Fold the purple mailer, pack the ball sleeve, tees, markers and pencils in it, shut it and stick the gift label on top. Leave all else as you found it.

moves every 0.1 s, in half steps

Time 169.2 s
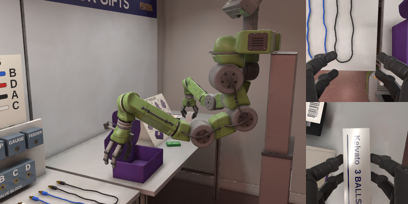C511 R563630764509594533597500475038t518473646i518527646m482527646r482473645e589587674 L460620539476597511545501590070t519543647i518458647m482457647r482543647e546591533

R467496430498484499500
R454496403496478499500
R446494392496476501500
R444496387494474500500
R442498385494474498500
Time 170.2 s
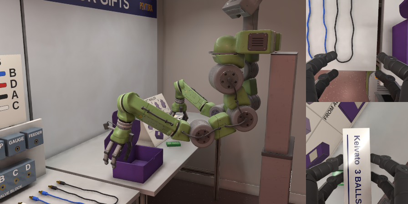C511 R536628710495596529598499519038t518473646i518527646m482527646r482473645e591597642 L460621539477597511545501590070t519543647i518458647m482457647r482543647e546591533

R444498387496474499500
R443498389498474501500
R444498387498472501500
R444498387496472501500
R446498388496474501500
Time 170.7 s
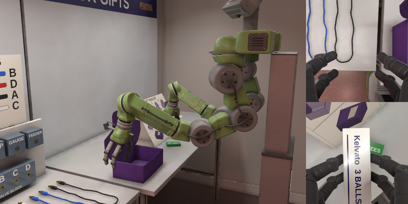C511 R521628680489596525591499542038t518473646i518527646m482527646r482473645e591598632 L460621539477597511545501590070t519543647i518458647m482457647r482543647e546591533

R444496387497474503500
R444496387499472504500
R444496387499472502500
R444496387499472502500
R443496389499474504500
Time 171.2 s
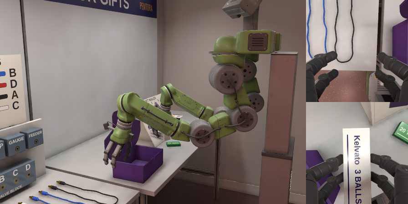C511 R506627650482596522577500563038t518473646i518527646m482527646r482473645e587598626 L460621539477597511545501590070t519543647i518458647m482457647r482543647e546591533

R445498390499474504500
R444498387501472502500
R444496387501472502500
R444496387501472504500
R446496388501474504500
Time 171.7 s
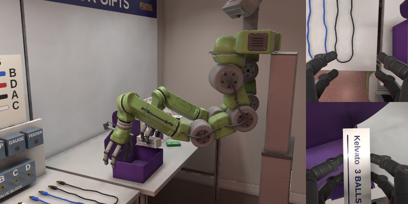C511 R491627621476595518560500580038t518473646i518527646m482527646r482473645e578596618 L460621539477597511545501590070t519543647i518458647m482457647r482543647e546591533

R446496388501474504500
R445494390501474504500
R450496400501476504500
R460496415501478504500
R477496450501486504500
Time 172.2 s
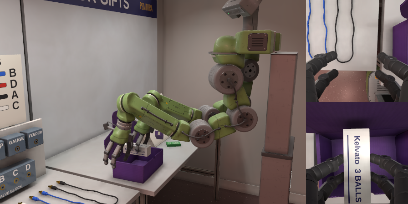C511 R478627593470594515541499591038t518473646i518527646m482527646r482473645e567591607 L460621539477597511545501590070t519543647i518458647m482457647r482543647e546591533

hold
hold
hold
hold
hold
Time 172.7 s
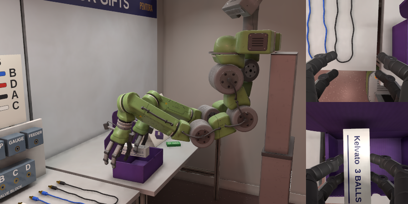C511 R477627591469594514539500592038t518473646i518527646m482527646r482473645e566591606 L460621539477597511545501590070t519543647i518458647m482457647r482543647e546591533

R501498502
hold
R503500503
hold
hold
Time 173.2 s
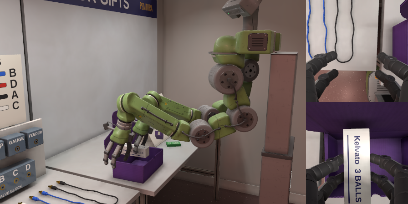C511 R477627591469594514539500592038t518473646i518527646m482527646r482473645e566591606 L460621539477597511545500590070t519543647i518458647m482457647r482543647e546591533

R502496501
R502512501
R502538501
R502562499
R502570499
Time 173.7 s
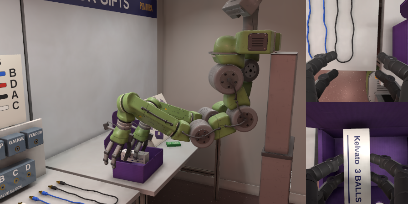C511 R476635591469594514539499592038t518473646i518527646m482527646r482473645e567594607 L460621539477597511545500590070t519543647i518458647m482457647r482543647e546591533

R502572499
R502568501
R502556501
R502536501
R502520501t500508498i500488497m500488497r500511497
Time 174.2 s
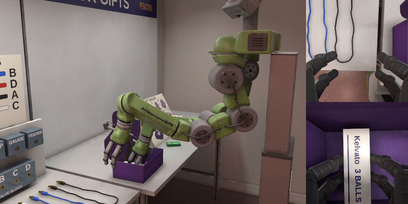C511 R476651591469594514539499592038t518473646i518527646m482527646r482473645e569599607 L460621539477597511545500590070t519543647i518458647m482457647r482543647e546591533

Rt500499500i500499500m500499500r500501500
Ri500501500m500501500r500499500
Rt500499500i500501500m500501500r500499500
Rt500498500i500502500m500502500r500498500
Rt500497500i500502500m500502500r500498500
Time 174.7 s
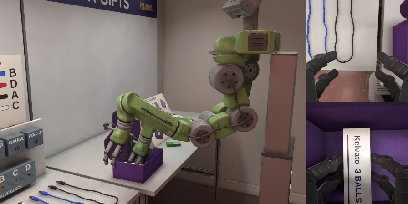C511 R476652591469594514539500592044t518471646i518530646m482530646r482470646e569599607 L460621539477597511545500590070t519543647i518458647m482457647r482543647e546591533

Rt500494500i500506500m500506500r500494500
hold
Rr500496501
Rm500502501r500498501
Rt500499501i500501501
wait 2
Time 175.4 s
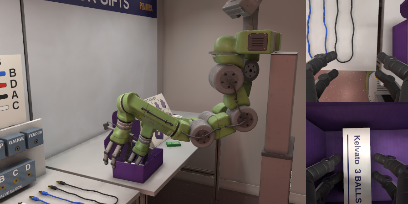C511 R476652591469594514539500592056t518464647i518536647m482536647r482465647e569599607 L460621539477597511545500590070t519543647i518458647m482457647r482543647e546591533

R502466501
R504432501
R505410504498504499500
R511410514496510499500t500498500i500502500m500502500r500497500
R525432543491530495500t500495500i500505500m500505500r500494500
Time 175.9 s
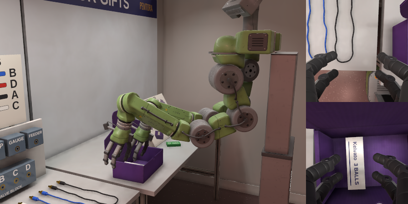C511 R477634593469594513544502590057t518464647i518537647m482536647r482464647e568595607 L460621539477597511545500590070t519543647i518458647m482457647r482543647e546591533

R541464573486552490500
R553484597483568487500
R558494607483574487500
R561498610486578485500
R561498610488580484500
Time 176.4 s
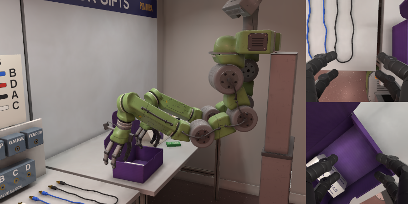C511 R491631619488599512589505545065t518460647i518541647m482540647r482459647e571594617 L460621539477597511545500589070t519543647i518458647m482457647r482543647e546591533

R562498608492580483500
R562500608494580484500
R562500608499580483500
R561500610503580482500
R561500610508580481500
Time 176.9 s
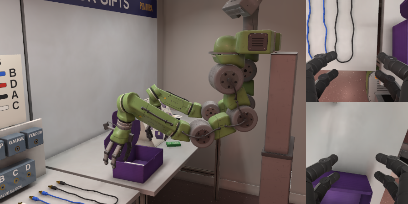C511 R507631648511599510596492474065t518460647i518541647m482540647r482459647e573590628 L460621539477597511545500590070t519543647i518458647m482457647r482543647e546591533

R561500610510580482500
R561498610511580483500
R561498610516578482500
R562498608520576481500
R562500608523576480500
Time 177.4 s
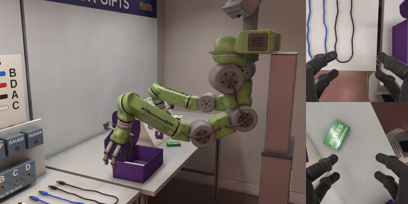C511 R522630677533594507554488416065t518460647i518541647m482540647r482459647e572581639 L460621539476597511545500590070t519543647i518458647m482457647r482543647e546591533

R561502606527574481500
R556510598526566483500
R542532571520546487500
R525548541513526491500
R512536516507512496500
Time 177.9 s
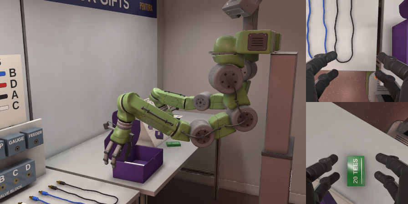C511 R533638696547588505511499401065t518460647i518541647m482540647r482459647e568581650 L460621539476597511545501590070t519543647i518458647m482457647r482543647e546591533

hold
hold
hold
R502500499
hold
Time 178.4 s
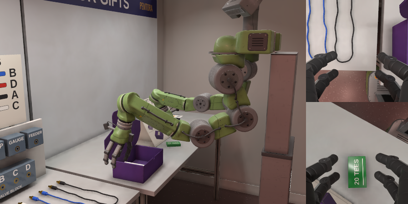C511 R533638696546588505511500401065t518460647i518541647m482540647r482459647e568583650 L460621539476597511545501590070t519543647i518458647m482457647r482543647e546591533

R502514501
R504538501e497518503
R504556501e497524503 Le498498499
R504564501
R504558501
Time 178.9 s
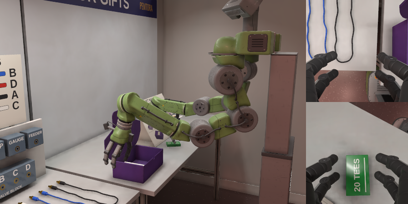C511 R533651696547588505511500401065t518460647i518541647m482540647r482459647e568588651 L460621539476597511545501590070t519543647i518458647m482457647r482543647e546590533

R502542499
R502524499
R502510499
hold
R502502499
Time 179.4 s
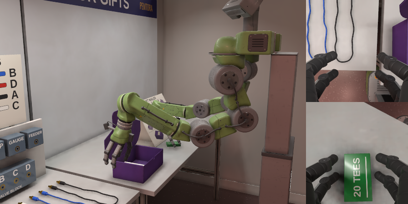C511 R533655696546588505511500401065t518460647i518541647m482541647r482459647e568592651 L460621539476597511545501590070t519543647i518458647m482457647r482543647e546590533

Rm500501500
Rt500503500i500497500m500497500r500503500
Rt500508500i500492500m500491500r500508500
Rt500512500i500488500m500488500r500512500
Rt500512500i500488500m500488500r500512500
Rt500506500i500494500m500490500r500510500
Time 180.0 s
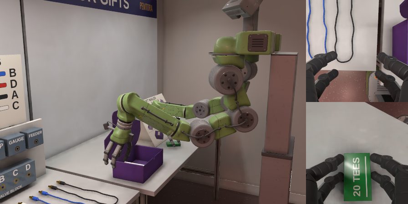C511 R533655696546589505511500401041t518472647i518529647m482532647r482468647e568592651 L460621539477597511545500590070t519543647i518458647m482457647r482543647e546590533

Rt500503500i500495500m500495500r500505500
Rt500503499i500496499m500495499r500505499
Rt500507498i500490497m500489498r500510498
Rt500511496i500485495m500483495r500517495
Rt500508497i500488496m500483496r500516496
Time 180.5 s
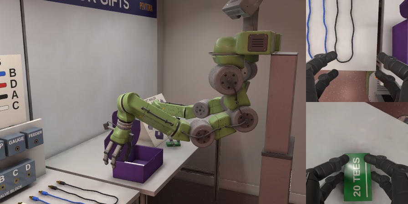C511 R533655696546589505511500401019t518482644i518517644m482531646r482470646e568592651 L460621539477597511545501590070t519543647i518458647m482457647r482543647e546590533

R504498499t500495501i500507502m500494500r500504500
R502482499t500491503i500511504m500494501r500505501
R502462499m500493500r500506500
R502434499m500491499r500508499
R502414499r500509499
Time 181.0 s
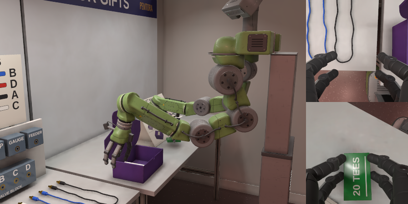C511 R533648696546589506511500401035t518474647i518525647m482531648r482469648e569588650 L460621539477597511545501590070t519543647i518458647m482457647r482543647e546590533

R502410499m500490499r500510499
R502424499499500498500m500489498r500511498
R502454501m500488498r500512498e492438506 Le498502499
Rm500487497r500512497
Rr500513497
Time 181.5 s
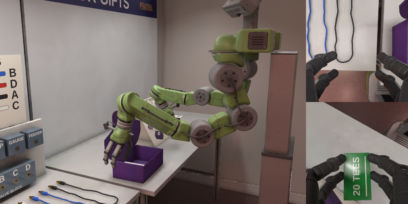C511 R533633696547588505511500401036t518474647i518526647m482530648r482469648e569574651 L460621539477597511545501590070t519543647i518458647m482457647r482543647e546590533

R502500499m500486497r500514496
Rm500485496r500515496
Rm500484496r500515496
Rm500483496r500516496
R499500496498496501500m500483495r500517495
R486498475491478508500m500482495
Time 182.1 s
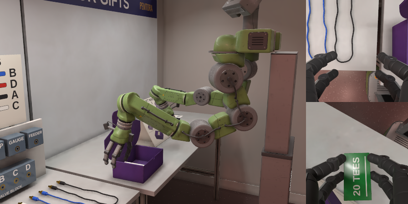C511 R533632696547588505511500401036t518474647i518526647m482530648r482470647e568574650 L460621539477597511545501590070t519543647i518458647m482457647r482543647e546591533

R471496450485458514500m500481495r500518495
R460494430482442518500m500481495r500519495
R454494422480432519500m500480494r500520494
R451494419480428519500r500521494
R451494419482428520500m500479494
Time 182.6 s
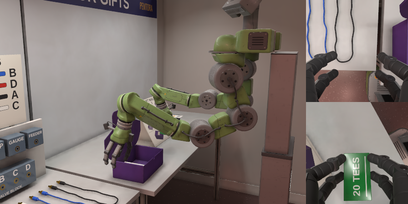C511 R522632678528595510562490422036t518474647i518526647m482530647r482470647e574577640 L460621539477597511545501590070t519543647i518458647m482457647r482543647e546591533

R451496419486428519500m500478493r500522493
R450496421490426518500r500523493
R451496419495426517500m500477493
R453496419497426518500m500476492r500524493
R453496419501426517500r500525492
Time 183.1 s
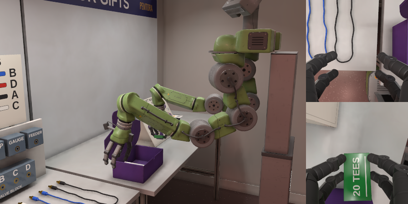C511 R508631657505599514598498480036t518474647i518526647m482530647r482470647e579581630 L460621539477597511545501590070t519543647i518458647m482457647r482543647e546591533

R450494421504426516500m500475492
R450496421508424517500r500526492
R450498421510424515500m500474491r500527491
R453496419514426515500
R453496419519428514500m500473491r500528491
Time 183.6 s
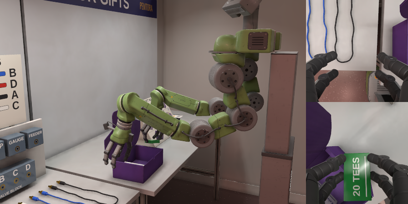C511 R495630637483597517590509542036t518474647i518526647m482530647r482470647e582585623 L460621539477597511545501590070t519543647i518458647m482457647r482543647e546591533

R452496421523428515500m500473490r500529490
R452498423525430514500m500472490
R456498429523436513500m500471490r500530490
R463498441520446510500
R479496467512468508500m500470489r500531489
